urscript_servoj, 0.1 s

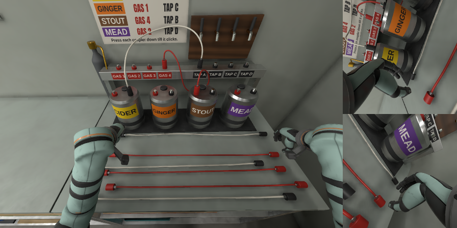R joints 17 40 20 123 66 -116 40, 480 -448 85, 1 -24 -97, 100 -2 2, 34, tips 13 16 105, 17 63 106, 3 63 105. L joints 32 12 -10 135 43 -140 51, 492 197 119, 16 37 -91, -98 18 -10, 34, tips 13 -16 105, 18 -63 105, 4 -63 105. Torso joints 174. Base. Head 0 32. Camera 214 -21 532, 70 1 -71, 0 -100 -2
servoj([0.2887, 0.6923, 0.3542, 2.1507, 1.1595, -2.0210, 0.7067]) # right
rq_move(146) # right
set_thumb([0.013, 0.016, 0.105]) # right
set_index([0.017, 0.063, 0.106]) # right
set_middle([0.003, 0.063, 0.105]) # right
servoj([0.5525, 0.2145, -0.1796, 2.3564, 0.7513, -2.4441, 0.8859]) # left
rq_move(146) # left
set_thumb([0.013, -0.016, 0.105]) # left
set_index([0.018, -0.063, 0.105]) # left
set_middle([0.004, -0.063, 0.105]) # left
set_torso([0.174])
set_base([0.000, 0.000, 0.0000])
set_head([-0.0009, 0.5575])

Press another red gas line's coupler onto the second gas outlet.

servoj([0.2618, 0.6794, 0.3518, 2.1349, 1.1199, -1.9630, 0.6544]) # right
set_thumb([0.013, 0.015, 0.105]) # right
servoj([0.4911, 0.2253, -0.1478, 2.3319, 0.7365, -2.3892, 0.9125]) # left
rq_move(145) # left
set_thumb([0.013, -0.015, 0.105]) # left
set_base([0.000, 0.000, -0.0003])
